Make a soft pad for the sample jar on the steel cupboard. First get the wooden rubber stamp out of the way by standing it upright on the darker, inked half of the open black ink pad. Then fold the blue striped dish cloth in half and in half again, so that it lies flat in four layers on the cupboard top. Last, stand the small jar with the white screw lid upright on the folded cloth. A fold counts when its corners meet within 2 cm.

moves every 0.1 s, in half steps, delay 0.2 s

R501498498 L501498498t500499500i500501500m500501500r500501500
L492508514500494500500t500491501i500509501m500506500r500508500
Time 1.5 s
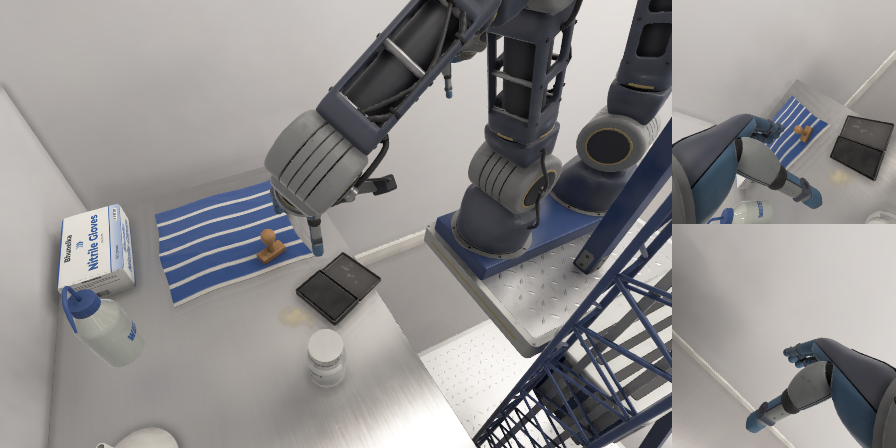C545 R564615487500600500458500591080t513490603i518589604m503589605r489590602e627518424 L486599346500600500542500409081t513510603i518411604m503411605r489410602e552522368

L476522539500484500500t500487503i500508502
L463534557500472500500t500493501i500506500m500505500r500504500
L457542565500460500500t500497500i500503500m500505500r500505500
L454544566500452500500m500505500r500504500
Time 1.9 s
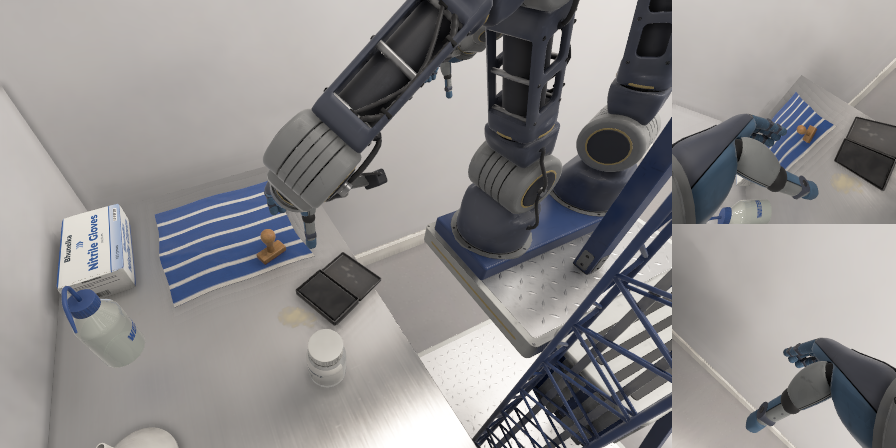C545 R564615487500600500458500591080t513490603i518589604m503589605r489590602e627518424 L481604353501600500552499415070t513500606i518419606m503416605r489417602e552522371

L454538563499450502500t500488501i500507501m500505500
L457534562500452503500t500499500i500501500m500501500
L462534562502452501500t500488500i500507500m500504500
L463538560500452500500t500506499i500497499m500499500
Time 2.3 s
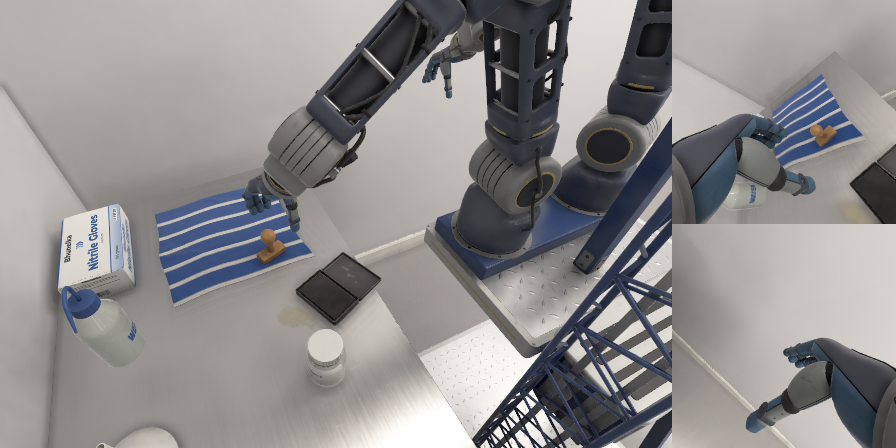C545 R563615487500600500458500591080t513490603i518589604m503589605r489590602e627518424 L471613367500600500579500439059t513494606i518425606m503422605r489421602e551521376

L463540560499454502500m500499500
L465544551499458502500
L469546542500466500500
L479544529502478501500
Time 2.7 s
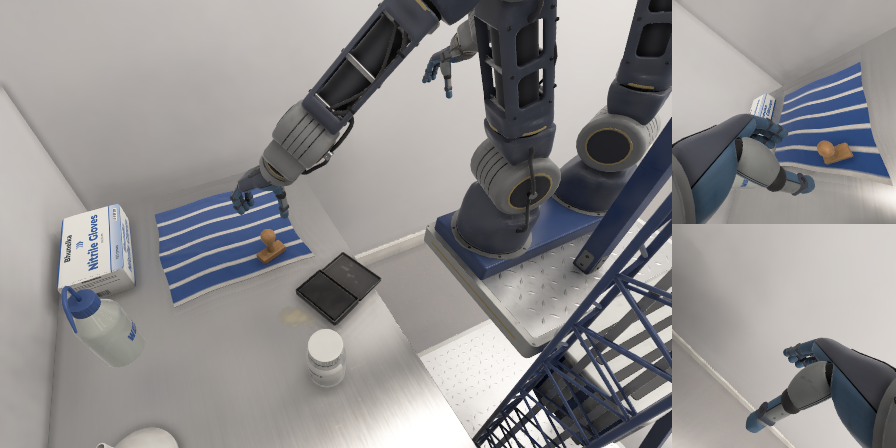C545 R564615487500600500458500591080t513490603i518589604m503589605r489590602e627518424 L462622380500600500595500470065t513499605i518422605m503421605r489421602e546522381

L490538517500488503500
L496532509499492502500e477512471
L501516506e488508479
Le498502493
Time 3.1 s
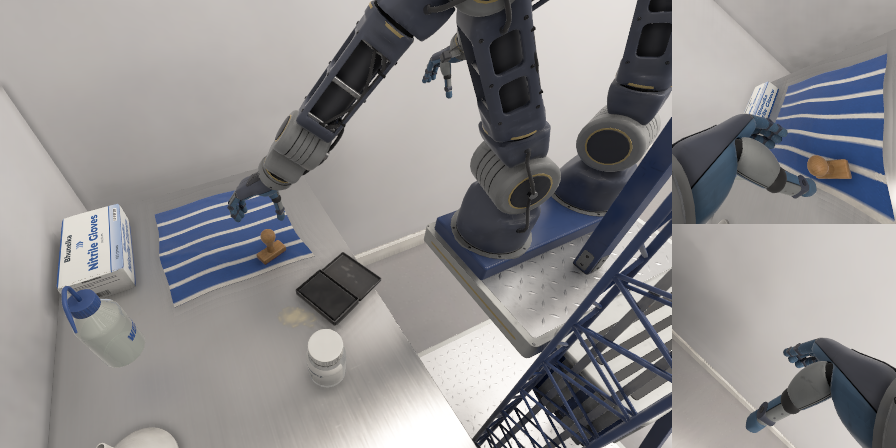C545 R564615487500600500458500591080t513490603i518589604m503589605r489590602e627518424 L459632385500600500598500482066t513500605i518422605m503421605r489421602e540525377

hold
L501498498
hold
L501498498
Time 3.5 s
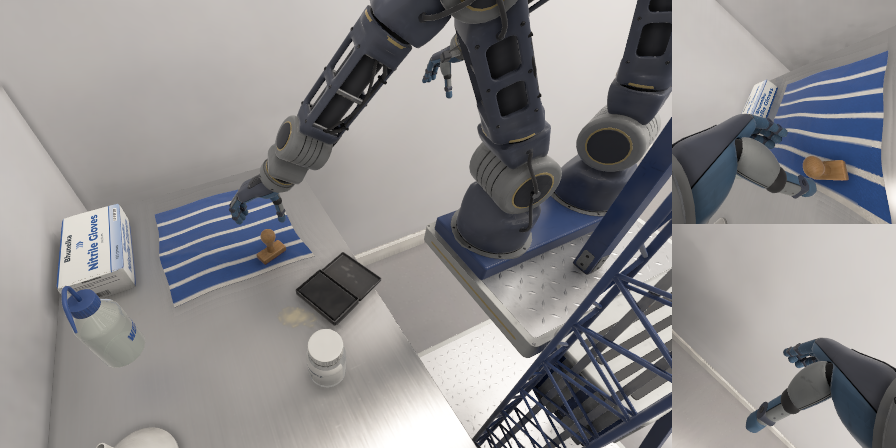C545 R563615487500600500458500591080t513490603i518589604m503589605r489590602e627518424 L459632385500600500598500482066t513500605i518422605m503421605r489421602e539526377

hold
hold
L502496497
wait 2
L501500498
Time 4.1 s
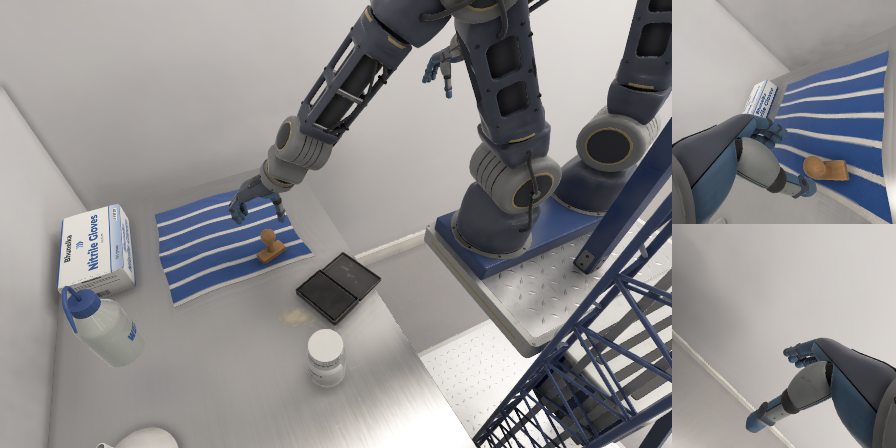C545 R563615487500600500458500591080t513490603i518589604m503589605r489590602e627518424 L459632385500600500598500482066t513500605i518422605m503421605r489421602e539526377

L504514495501500498500
L503528492
L503536492
L502542494
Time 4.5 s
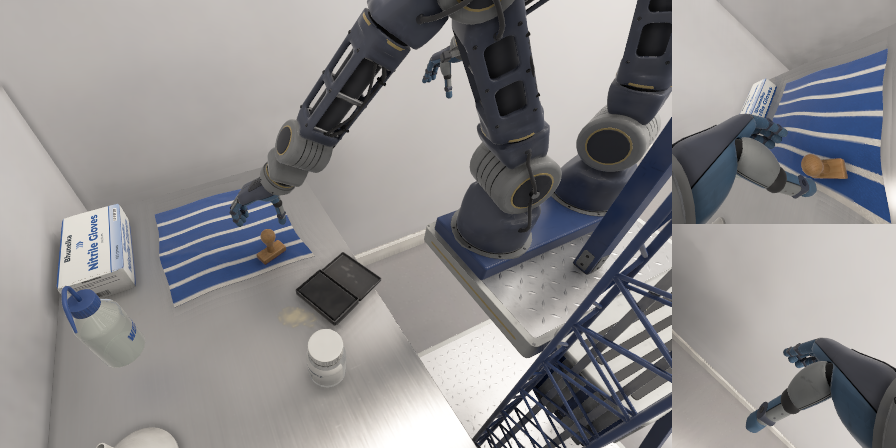C545 R563615487500600500458500591080t513490603i518589604m503589605r489590602e627518424 L460635385501600500598499482066t513500605i518422605m503421605r489421602e537527379

L505548494
L503550492
L500544493499500502500
L501528496
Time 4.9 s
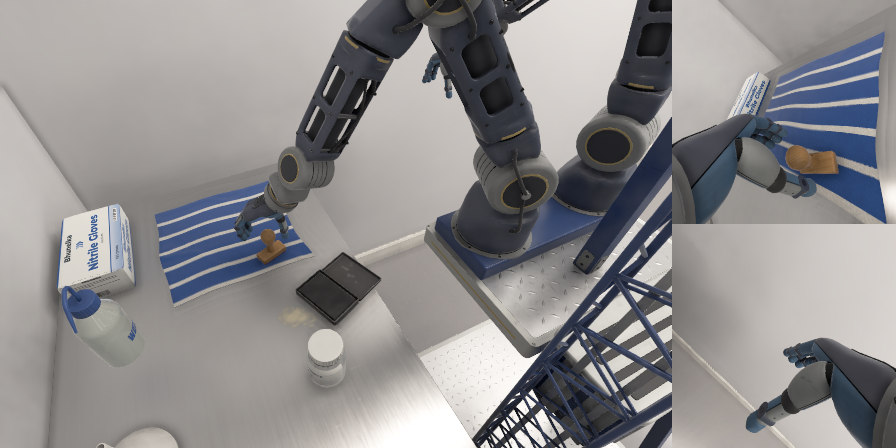C545 R563615487500600500458500591080t513490603i518589604m503589605r489590602e627518424 L460644384501600500598499482066t513500605i518422605m503421605r489421602e531530384

L502512497
hold
L501498498
Li500502500m500501500r500501500
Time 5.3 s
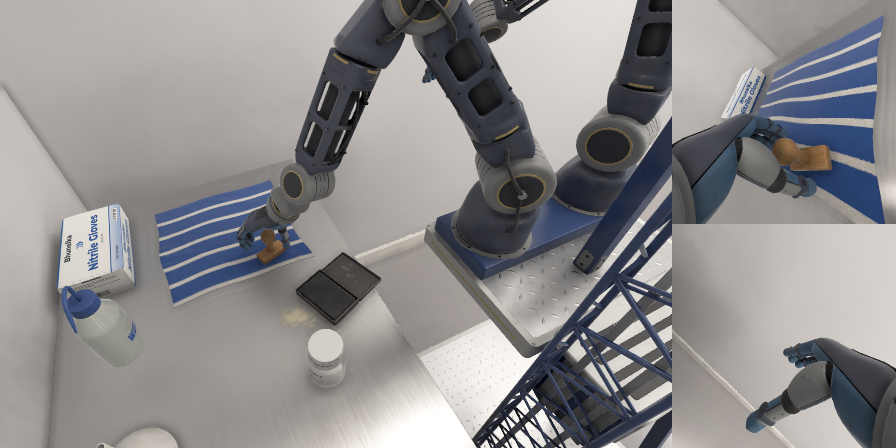C545 R563615487500600500458500591080t513490603i518589604m503589605r489590602e627518424 L460650383500600500598500482066t513500605i518422605m503421605r489421602e525534388

Lt500496500i500506500m500505500r500505500
Lr500505500
Li500506500m500505500r500505500
Lt500496500i500506500m500505500r500505500
Li500505500m500505500r500505500
Lt500497500i500505500m500505500r500505500
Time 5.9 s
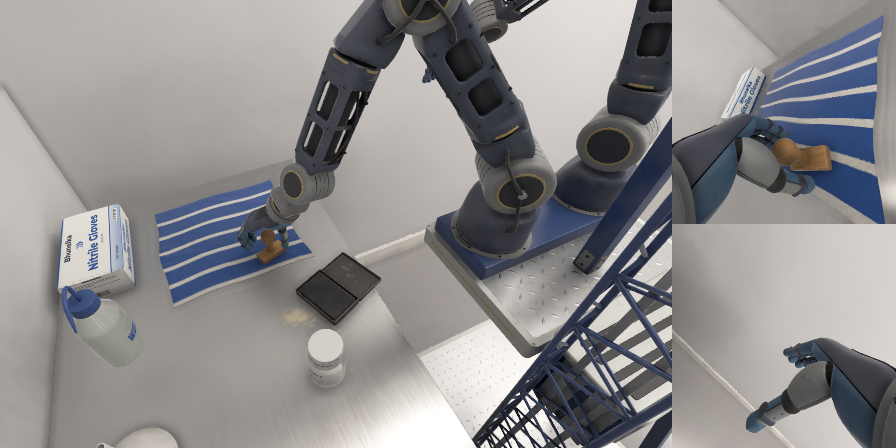C545 R563615487500600500458500591080t513490603i518589604m503589605r489590602e627518424 L460650383500600500598500482056t513496605i518429605m503427605r490427602e525534388

Lt500496500i500505500m500505500r500505500
Lt500496500i500505500m500505500r500505500
Lt500496500i500505500m500505500r500505500
Lt500496500i500505500m500505500r500505500
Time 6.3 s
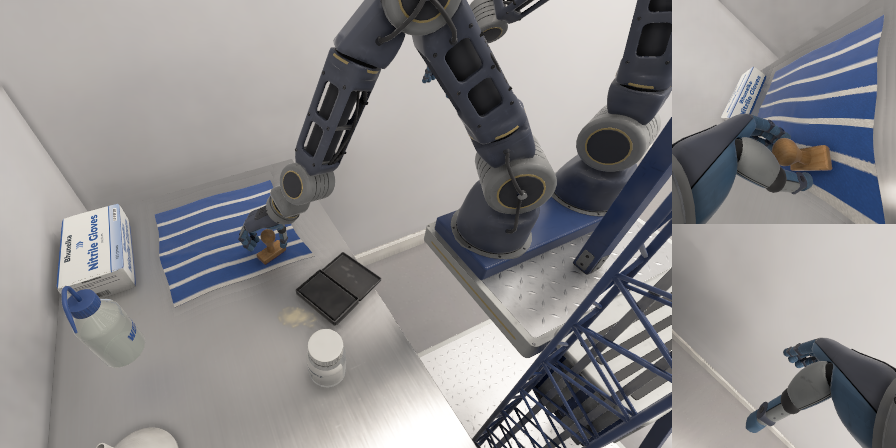C545 R563615487500600500458500591080t513490603i518589604m503589605r489590602e627518424 L460650383500600500598500482045t513492605i518435605m504433605r490433602e525534388

Lt500496500i500504500m500505500r500505500
Lt500496500i500504500m500505500r500505500
Lt500495500i500504500m500505500r500505500
Lt500495500i500504500m500505500r500505500
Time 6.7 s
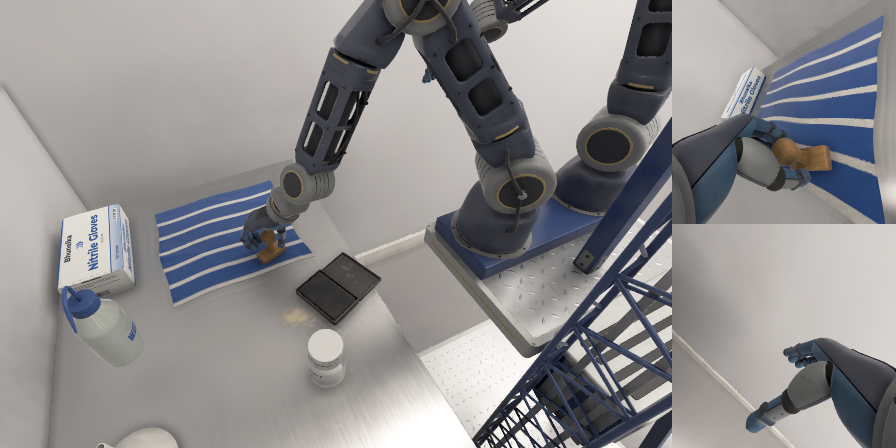C545 R563615487500600500458500591080t513490603i518589604m503589605r489590602e627518424 L460650383500600500598500482035t513487605i518441605m504439605r490439602e525534388

Lt500494500i500504500m500505500r500505500
Lt500494500i500504500m500505500r500505500
Lt500494500i500505500m500505500r500505500
Lt500494500i500505500m500505500r500505500
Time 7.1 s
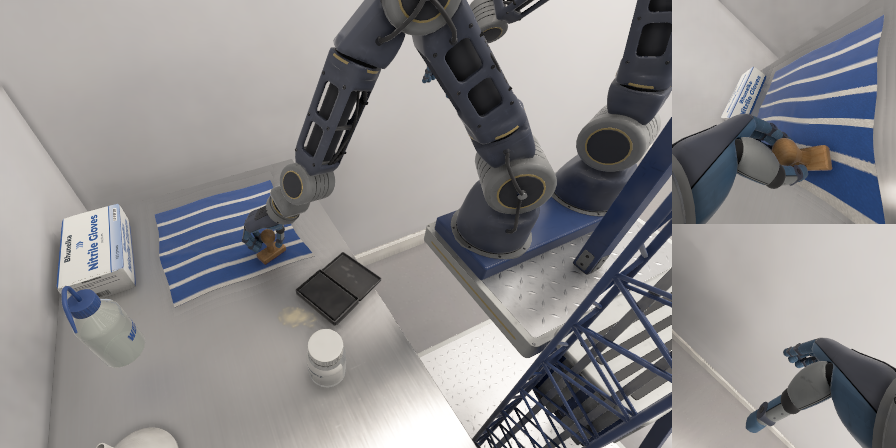C545 R563615487500600500458500591080t513490603i518589604m503589605r489590602e627518424 L460650383500600500598500482025t513482605i518445605m504445605r490445602e525534388

Lt500496500i501500500m500505500r500505500
Lt500499500m500505500r500505500
L504484498500502500500t500500499i500500499m500505499r500505500
L507462498500508500500m500506500r500505500
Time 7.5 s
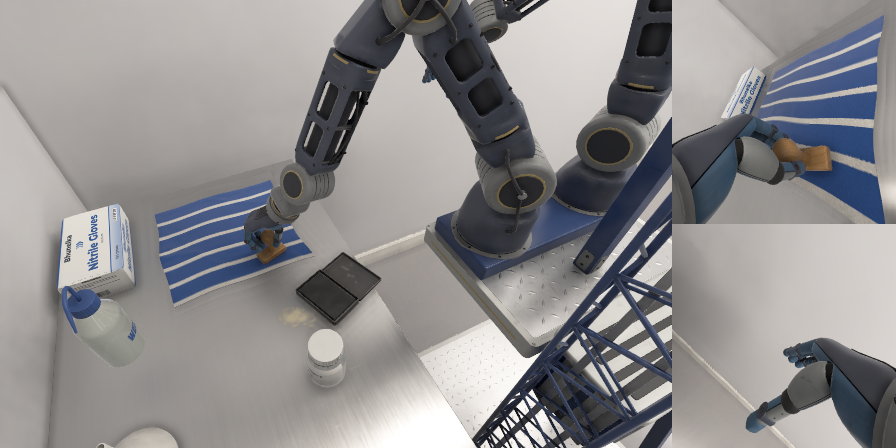C545 R563615487500600500458500591080t513490603i518589604m503589605r489590602e627518424 L460650383500600500598500482016t513477605i518447606m504452606r490452602e525534388

L510448493502518501500t500492498i499503499m500501499r500502500e545472446
L517448483502528501500t501486497i499506498m500501498e546476437
L525452476500536500500t501483496i499509498m500502498e541480458
L533462472500542500500t501484496i500510497m500504498e531486478
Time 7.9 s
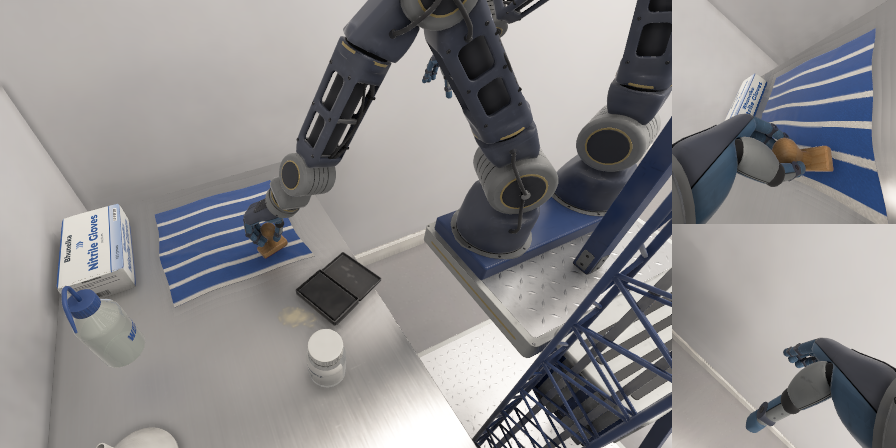C545 R563615487500600500458500591080t513490603i518589604m503589605r489590602e627518424 L461642382500600500596500473013t513476604i518447605m503455605r490456602e533529379

L541472465500546500500t501486496i500511497m500505498e521492481
L542480464500550497500t502486496i499512496
L541484465500550497500t502484495i499513496
L539488464500550500500t502482494i499515495m501504498
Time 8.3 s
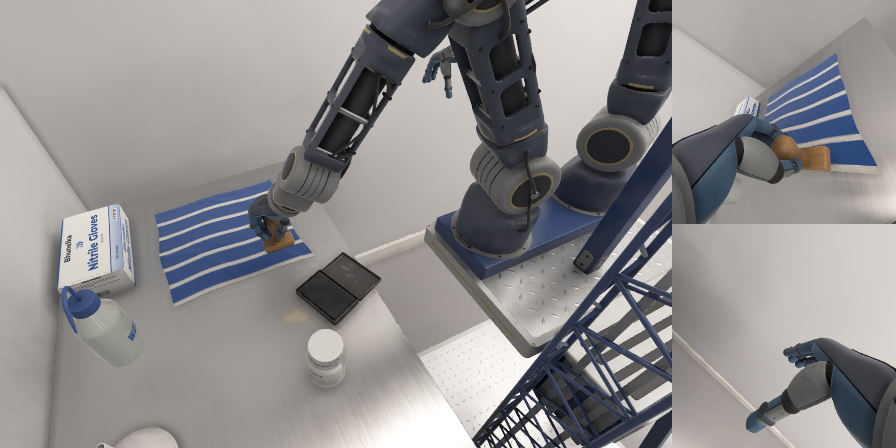C545 R563615487500600500458500591080t513490603i518589604m503589605r489590602e627518424 L468634376499600500582501443010t512473604i518447606m503455605r490456602e539526374

L536490464500550500500t502487496i499512496m501503499
L536494464500548500500
L538494466500548500500m500502499
L540496462501550498500
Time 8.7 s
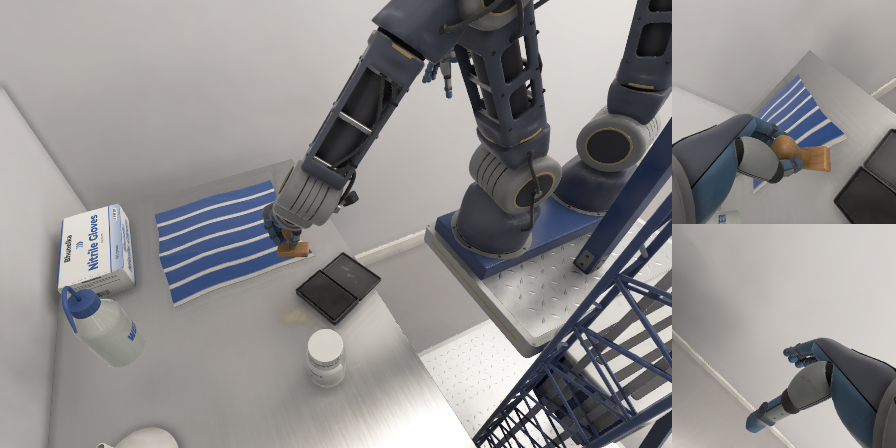C545 R563615487500600500458500591080t513490603i518589604m503589605r489590602e627518424 L476632369500600500556500417009t513473604i518447606m504456605r490456602e538527370

L541498461501550498500t501487496
L544504458500546500500
L542512459500542500500
L534524468500532500500
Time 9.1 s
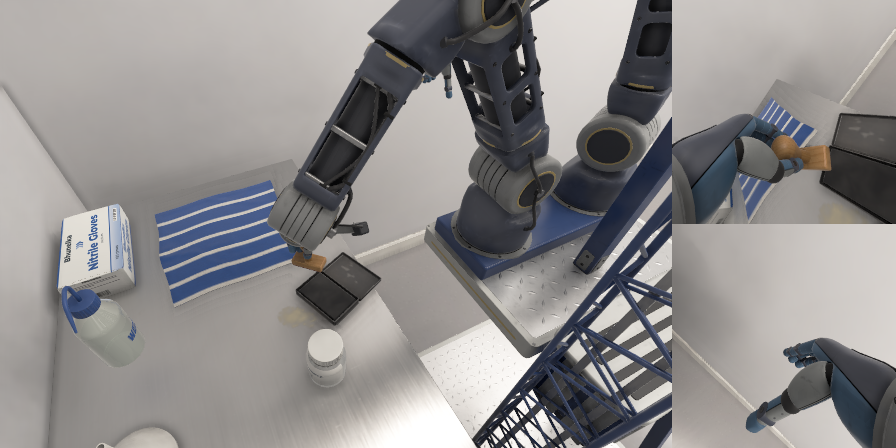C545 R563615487500600500458500591080t513490603i518589604m503589605r489590602e627518424 L484632361500600500521500402010t513473604i518447606m503456605r490456602e536529365

L523530479500520500500
L513520489500510500500
L505506496
hold
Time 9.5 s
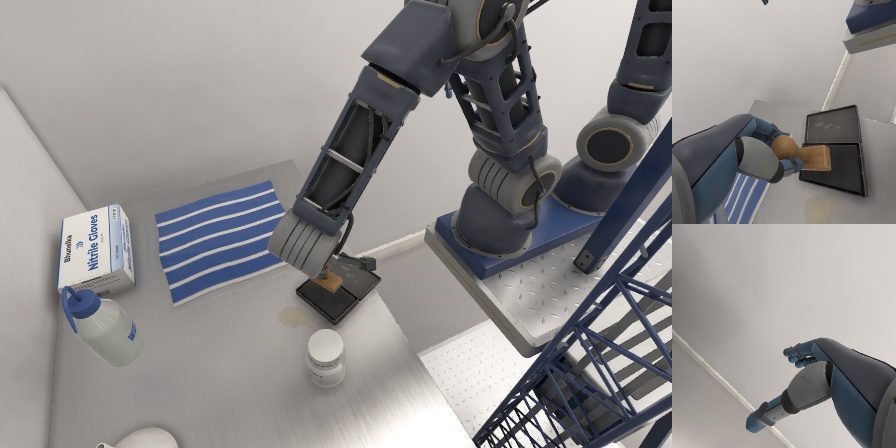C545 R563615487500600500458500591080t513490603i518589604m503589605r489590602e627518424 L491637355500600500501500400010t513473604i518447606m503456605r490456602e533532361

hold
L503518492
L504538488
L504540491
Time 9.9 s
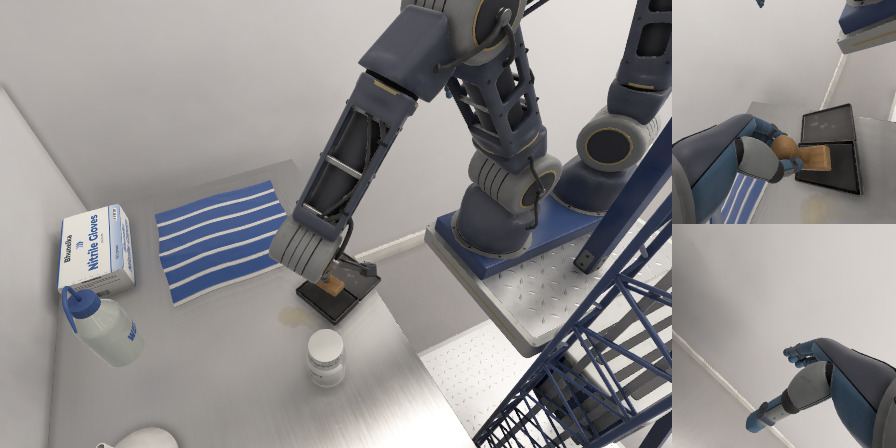C545 R563615487500600500458500591080t513490603i518589604m503589605r489590602e627518424 L491639354500600500500500400010t513473604i518447606m503456605r490456602e532533360

L504530495
L502516497
L501504498i499513496m500501500
hold
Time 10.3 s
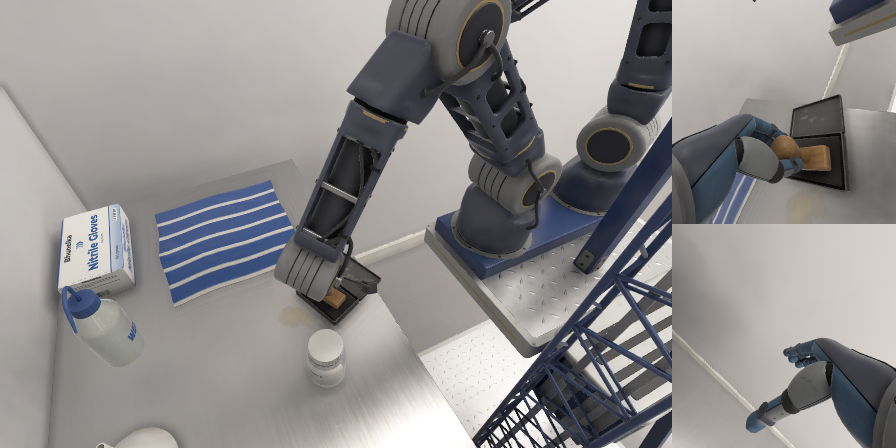C545 R563615487500600500458500591080t513490603i518589604m503589605r489590602e627518424 L491646353500600500500500400010t513473604i518447606m503456605r490456602e529536357

hold
Rt500511501i500488501m500488500r500488500 Lt501493498i500507498m500501499
Lt501500500i500501500m500500499
Rt500514501i500488500m500488500r500489500 Lt500502500i500498500m500498500r500498500
Rt500511500i500489500m500488500r500489500 Lt500504500i500496500m500495500r500495500
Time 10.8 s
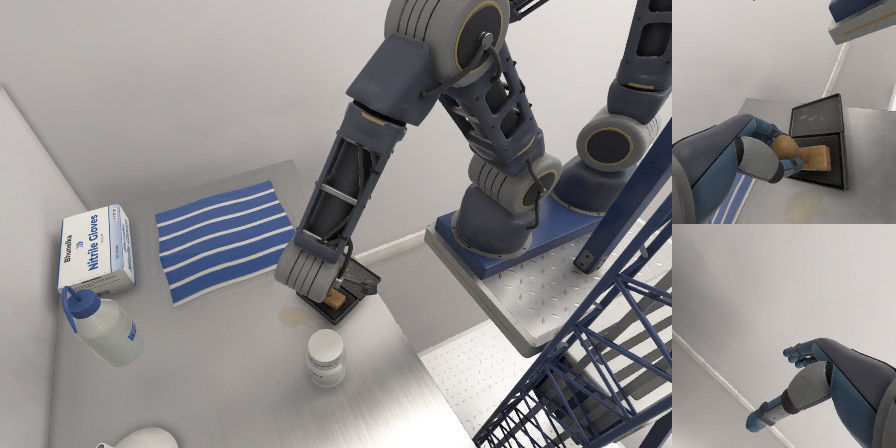C545 R563615487500600500458500591074t513496605i518581606m503583605r490583602e627518424 L491646353500600500500500400010t513474604i518446606m503455605r490456602e529536357

Rt500503500i500499500m500499500r500494500 Lt500510499i500490499m500487500r500483500
Rt501515499i500492500m500495500r500493500 Lt500520500i500480499m500479500r500473500
Rt500504500i500496500m500495500 Lt500515500i500486500m500483501r500478500
Rt500503500m500495500 Lm500486500
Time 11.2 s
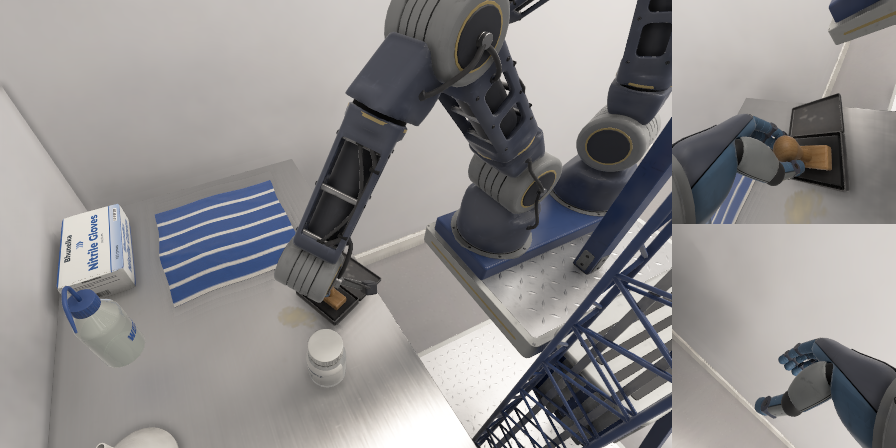C545 R563615487500600500458500591054t513506605i518572606m503573605r490572602e627518424 L491646353500600500500500400026t513481604i518439606m503446605r489445603e529536357

Rt500507499i500495499m500497499
Rt500499500i500500499m500499500
Ri500501500
hold
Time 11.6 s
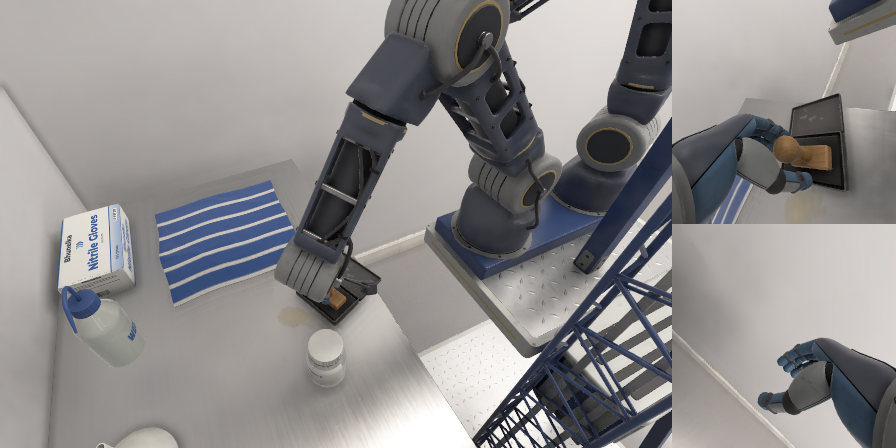C545 R563615487500600500458500591038t513515604i518565605m503568605r490568602e627518424 L491646353500600500500500400052t513493604i518427606m503429605r489428602e529536357

R487502488 L501484498
R460510470 L502456501
R434516454499498502500 L493432502
R422518445500496503500 L479420505500498500500
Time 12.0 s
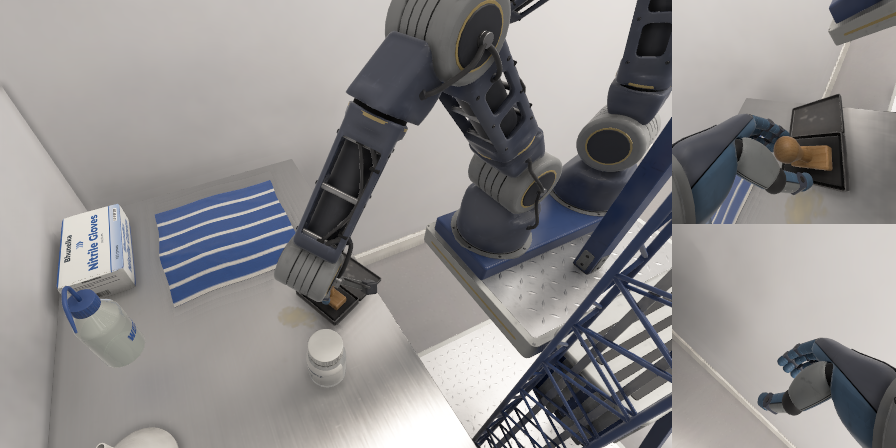C545 R561615485500600500458500591043t513512605i518567605m503568605r490568602e625518425 L491644353500600500500500400053t513493604i518427606m503428605r489428602e531534359

R417520441500494503500 L458428506500492500500
R415522437 L436446510500488500500
R413524436500496503500 L421468513501486498500
R411526435499494504500 L413486513501482498500
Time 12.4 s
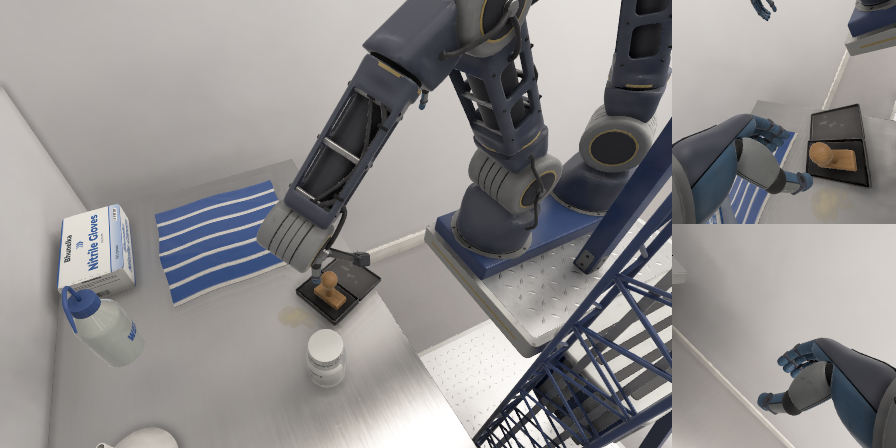C545 R546619475499600500456500590043t513512605i518567605m503568605r490568602e617520427 L486630355500600500503500400053t513493604i518427606m503428605r489428602e535531363

R412526438499494504500 L412496512502480501500
R412524440500494503500 L413500513500478503500
R415522440500494503500 L414502512500478503500
R417520437499494504500 L413502510502478501500
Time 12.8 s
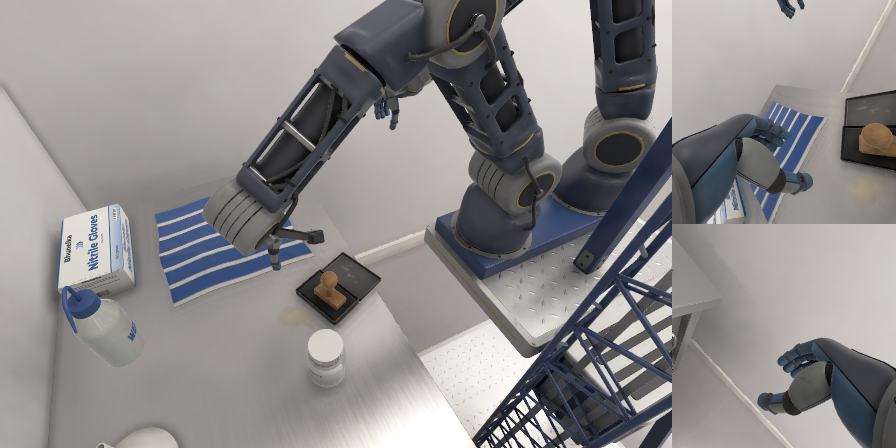C545 R524626459497600500452499588043t513512605i518567605m503568605r490568602e599527429 L465626358500600500518500402053t513493604i518427606m503428605r489428602e526536364

R417518437499494504500 L412502508500478500500
R413520439 L412504508500478500500
R413522439499496502500 L414504509500480503500
R416520438499494502500 L418504507500484503500
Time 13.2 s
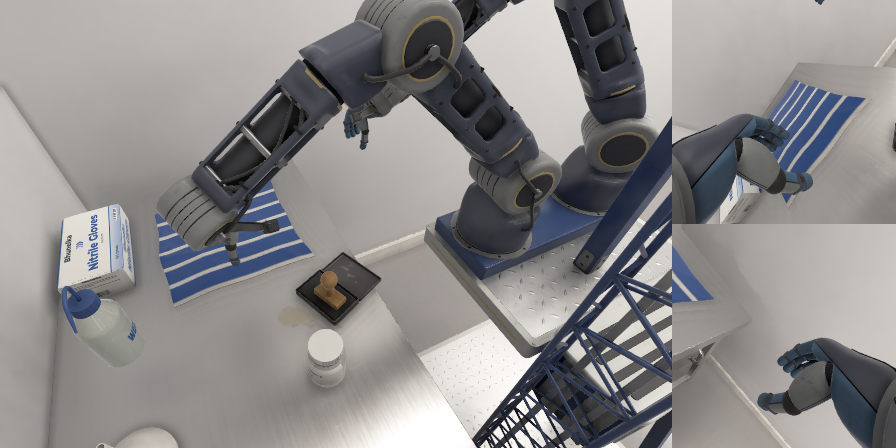C545 R505631446495600499449498586043t513512605i518567605m503568605r490568602e585536427 L445627360501600500534500406053t513493604i518427606m503428605r489428602e516545364

R423518443500496503500 L425502507500486500500
R434518449500496503500 L432504507500488500500
R445516457 L441502509500492503500
R453514466 L454500506
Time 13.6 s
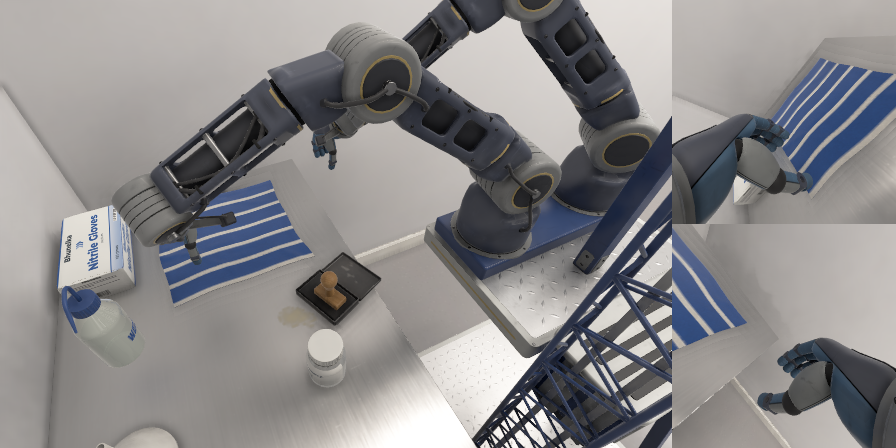C545 R486636434494600499446498584043t513512605i518567605m503568605r490568602e572547423 L427628362501600501545500411053t513493604i518427606m503428605r489428602e506555365

R467510473 L470498503
R487502488 L489498502
hold
hold
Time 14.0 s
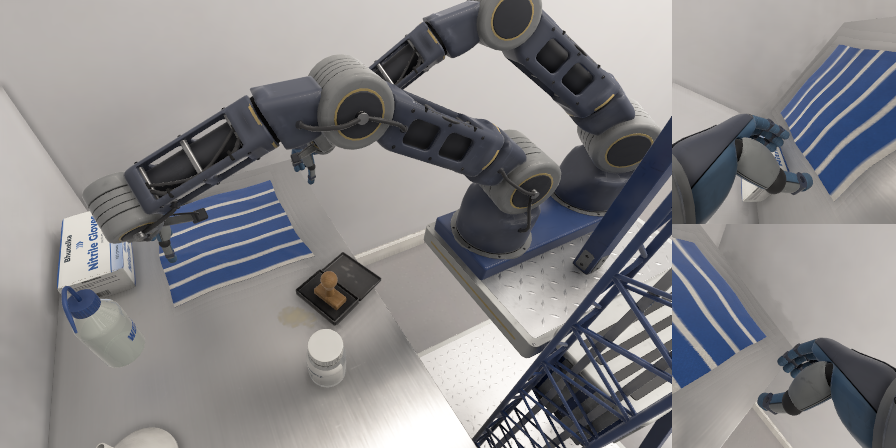C545 R477639427494600499445498584043t513512605i518567605m503568605r490568602e567553421 L419629363500600501547501412053t513493604i518427606m503428605r489428602e502561365

hold
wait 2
R506496499 L504496498
hold
R503496500
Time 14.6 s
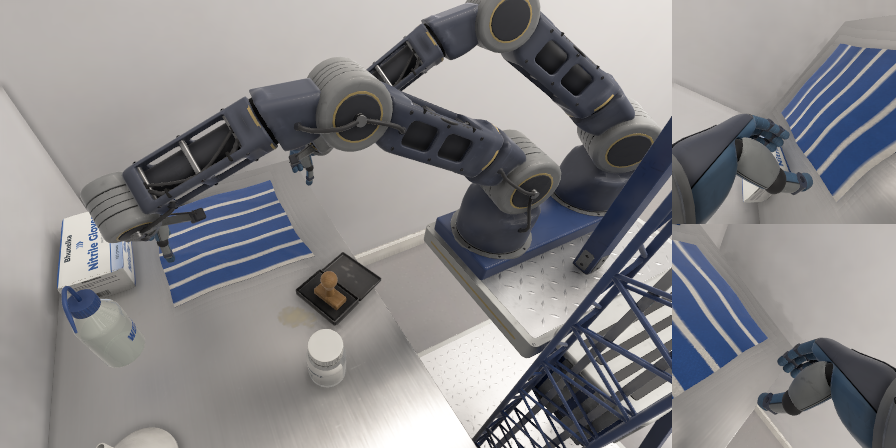C545 R477639427494600499445498584043t513512605i518567605m503568605r490568602e566553421 L418629364499600501547501412053t513493604i518427606m503428605r489428602e502561365

hold
hold
R485512487 L491518523500498500500t500496500i499503499m500504500r500504500
R466526475502500497500 L477538545
R457532471502502494500 L468548556500498500500t500496500i500504500
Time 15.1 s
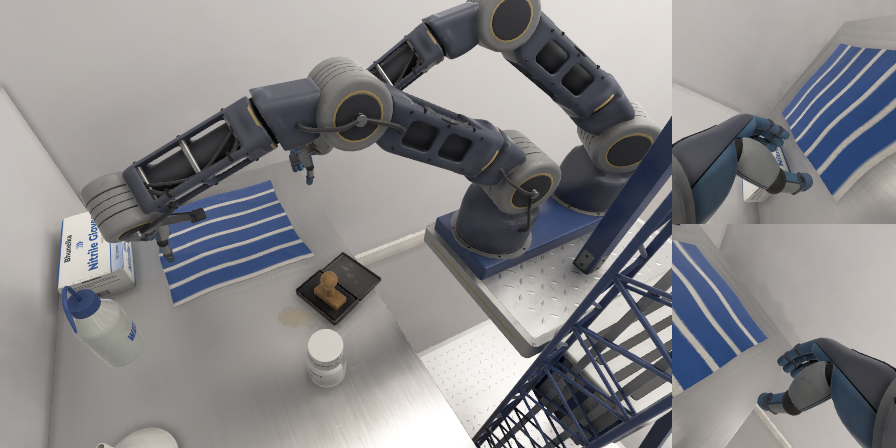C545 R476639426494600499445498584043t513512605i518567605m503568605r490568602e565555420 L417630365499600501548501412052t513493604i518428606m503429605r489428602e502562366

R455532470502502494500 L466550557t500494500
R457534468504502495500 L466550559500498500500t500499500i500501500
R459536468504500495500 L467548558i500501500
R467538473 L469550552
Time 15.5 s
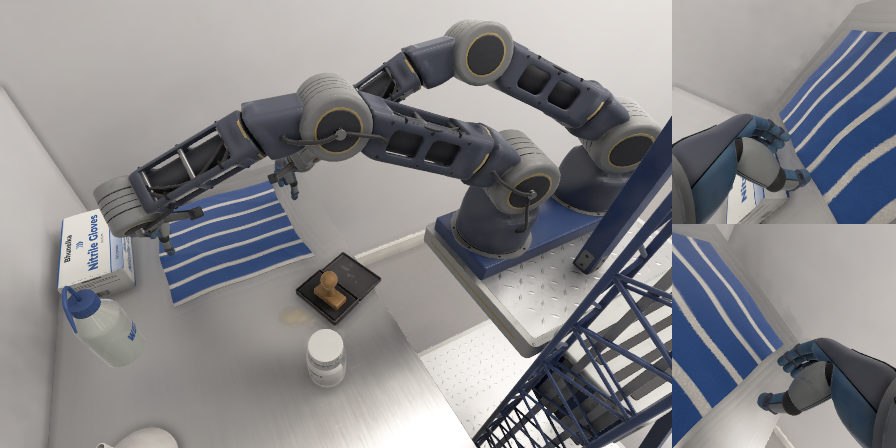C545 R466647420499600501446499584043t513512605i518567605m503568605r490568602e556570415 L409642378500600501549501413043t513487604i518432605m503432605r489431602e496572371

R479540482 L472554544
R490538490 L483554530
R496534495e492532501 L494548515
R500526500e493524510 L499538504
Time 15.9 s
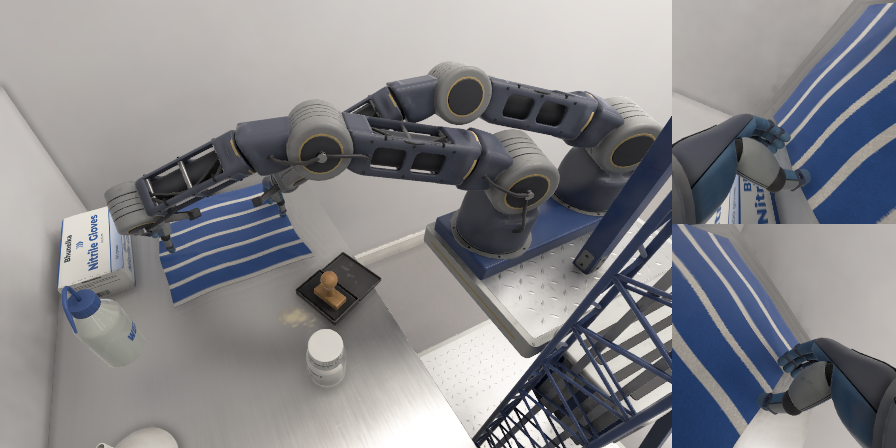C545 R460655416500600501446499584043t513512605i518567605m503568605r490568602e552581411 L404652387500600501549500413044t513489604i518433605m503432605r489431602e491581375

R500520503 L502528501
L503512500
R506514499
Rm500502500
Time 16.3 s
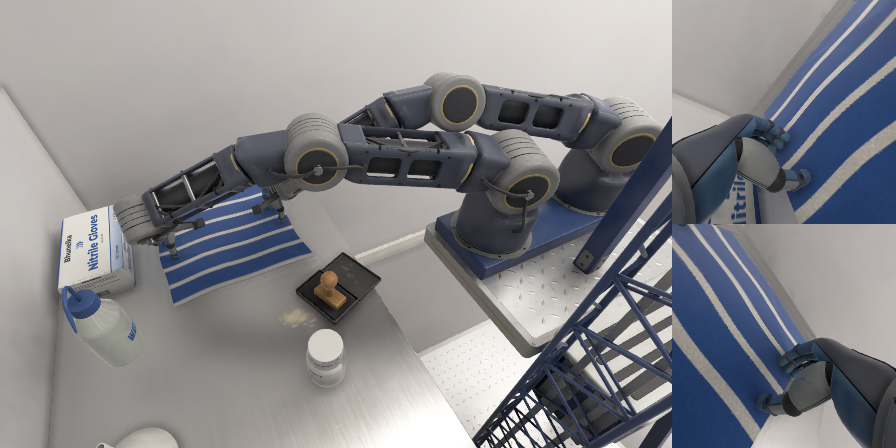C545 R459659416500600501446499584044t512510604i518567605m503566605r490568602e551586412 L403659389500600500549501413044t513489604i518433605m503432605r489431602e490588376

L504508498
Rt500506500i500495500m500496500r500495500 Lt500495500i500505500m500505500r500505500
hold
Rt500505500i500495500m500496500r500495500 Li500505500r500505500
Rt500505500i500495500m500496500r500495500 Lt500495500i500505500m500504500r500505500
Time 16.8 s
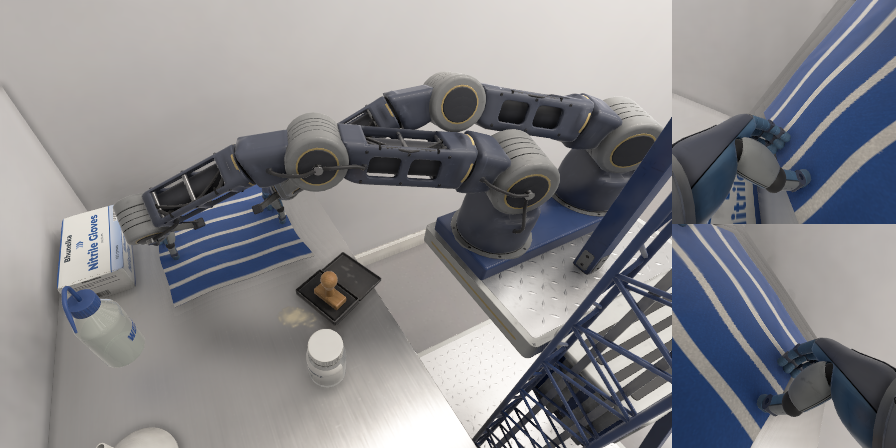C545 R460659416500600501446499584044t512510604i518567605m503566605r490567602e551586412 L403659389500600500549501413043t513489604i518433605m503434605r489432602e490588376

Ri500495500m500496500r500494500 Li500505500m500504500r500506500
Ri500495500m500496500r500494500 L503508500t500495500i500505500m500504500r500506500
R503514500t501500500i500495500m500496500r500494500 Lt500501500i500505500m500504500r500506500
Ri500495500m500496500r500494500 Li500505500m500504500r500506500
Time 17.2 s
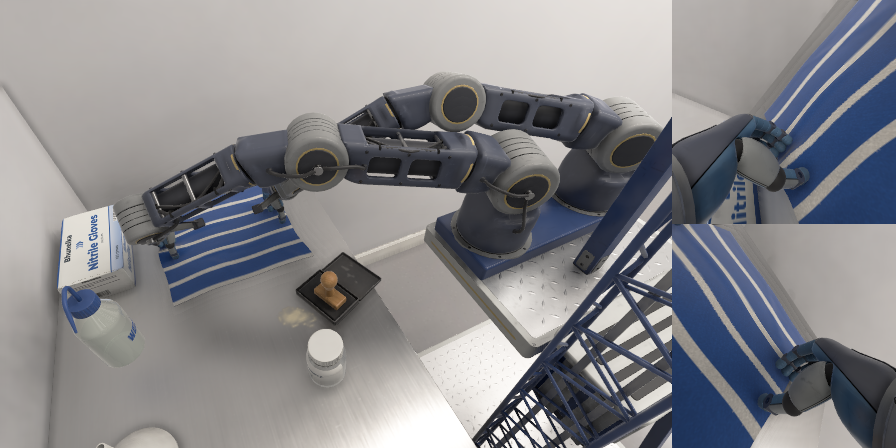C545 R460659416500600501446499584036t512511604i518560605m504560605r490559602e551586412 L403659389500600500549501413033t513486604i518440605m503440605r490441602e490588376

Ri500495500m500496500r500494500 Li500505500m500504500r500506500
Ri500495500m500496500r500494500 Li500505500m500504500r500506500
Ri500495500m500496500r500495500 Li500505500m500504500r500506500
Rt501502500i500495500m500496500 Li500505500m500504500
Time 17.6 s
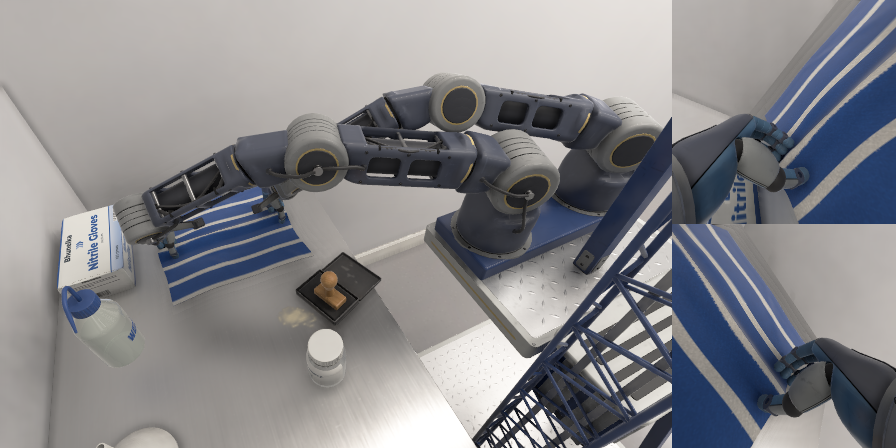C545 R459659416499600501446499584033t512510604i518555605m504555605r490553603e551586412 L403659389499600501549501413029t513487604i518445605m503444605r490447603e490588376

Ri500495500m500496500 Li500504500m500504500
Rm500496500 Li500503500m500504500
Rt501509500i500498499m500499500r500497500 Lt500493500i500502499m500501500r500502500
Rt502523496i499491496m500497498 Lt501479496i499509496m500504498r500503500
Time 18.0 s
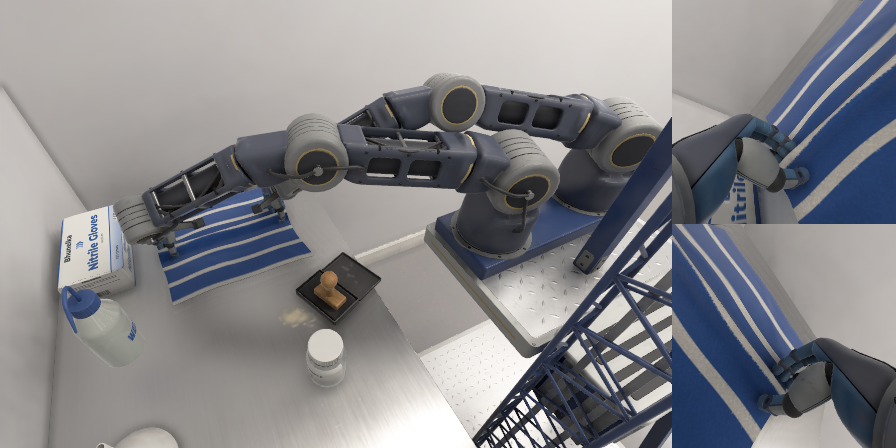C545 R459659416499600501446499584026t512510604i518548605m504550605r490548603e551586412 L403659389499600501549501413023t513487604i518452605m503450605r490453603e490588376

Rt504536490i499484493m500493497r500497500 Lt503466490i499515493m501507497
Rt504535487i499483492m500491496r500497499 Lt503467487i499516492m501509496r500503499
Rt503523490i499487494m500492497r500496500 Li499514494m500507497r500503500
R506508499t503522490i499485493m500494498r500496500 Lt503477489m500506498r500504500
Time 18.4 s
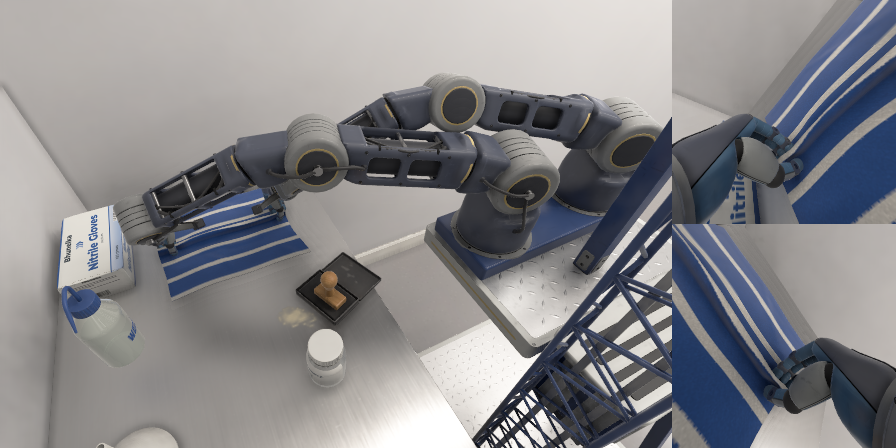C545 R459660416500600501446499584000t513530601i517540602m504544602r490544602e551587412 L403660389500600500549500413000t513470602i517458602m504456602r490456602e490588376

Rm501495499r500496500 Lt503476489i498517493r500504500
Rt503524489i498483493m501494499r500497500 Lt503474488i498518493m501506499r500504500
Rt503523490 Lt503475489i498517493
Rt503521491i498485493m500494498 Lt502478491i498515493m500505499
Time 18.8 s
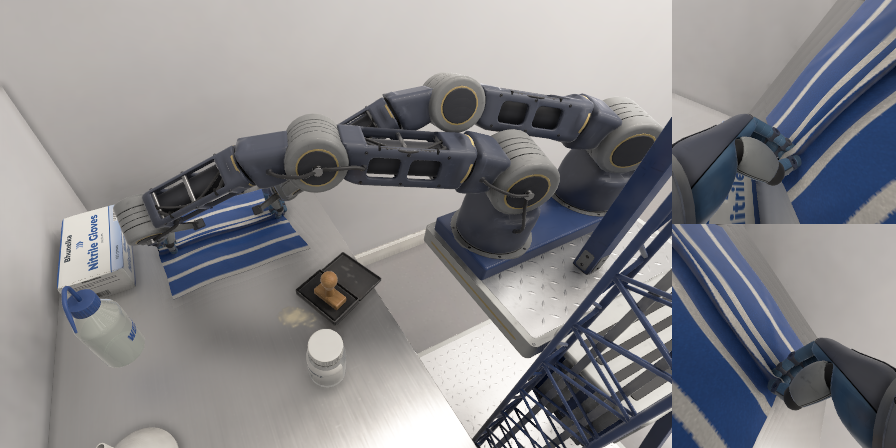C545 R459660416499600501446499584000t513530602i518540603m504540602r490540602e551586412 L403659389499600501549501413000t514471603i518459604m504460602r489460602e490588376

Rt502517494i499488494m500495499 Lt501483495i498512495m499504500
Rt502512497i499491496m500496500 Lt501488497i499509496m499502500
Rt501509498i499493497m501498500 Lt500490498i499508497m500502500
Rt501506499i500494497m501498500 Lt500493498i498506497m500501500
